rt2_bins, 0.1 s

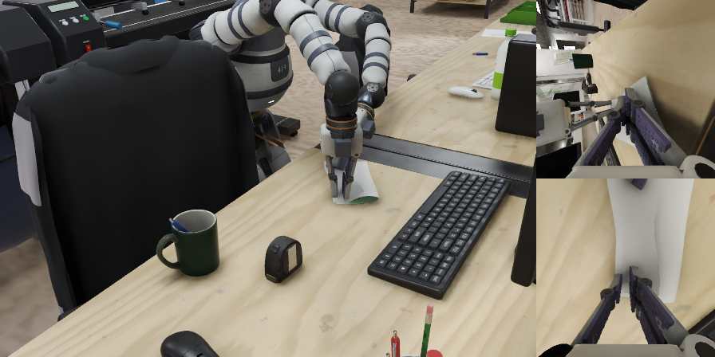R 493 -382 20, 0 1 -100, 83 56 0, 11. L 420 -266 18, 5 -89 -45, -3 44 -90, 0. Camera 982 -1301 594, -53 71 -46, 81 58 -4

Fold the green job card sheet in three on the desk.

0 128 128 130 127 128 128 230 128 128 128 128 128 128 255
